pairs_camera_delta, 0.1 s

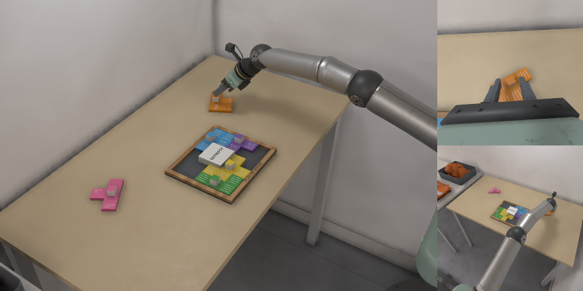R 5 -193 1666, -58 37 72, 48 -56 68, 40. Base. Camera 965, -1 -78 -63

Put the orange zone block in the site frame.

position x=-7 y=+12 z=+14 rotation rx=+0.0 ry=+0.0 rz=-0.1 | base forward=+0 left=+0 turn_left=+0.0
